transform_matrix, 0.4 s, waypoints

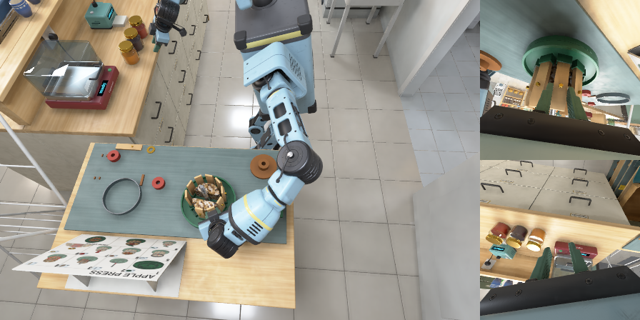R 510 -100 242, 53 -12 -84, -19 95 -26, 34. L 239 627 118, 27 -61 -74, 92 40 1, 27. Base. Camera 103 893 1051, 4 -45 -89, -100 0 -4
right matrix: -0.823 -0.193 0.534 0.510 -0.300 0.946 -0.121 -0.100 -0.482 -0.260 -0.837 0.242; gripper: 0.034
left matrix: -0.291 0.917 0.272 0.239 0.682 0.398 -0.613 0.627 -0.671 0.007 -0.741 0.118; gripper: 0.027
base: 0.000 0.000 0.000

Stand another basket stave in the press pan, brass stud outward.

right matrix: -0.823 -0.193 0.533 0.510 -0.301 0.946 -0.121 -0.099 -0.481 -0.260 -0.837 0.242
left matrix: -0.291 0.917 0.272 0.239 0.688 0.398 -0.606 0.627 -0.664 0.011 -0.747 0.117; gripper: 0.042
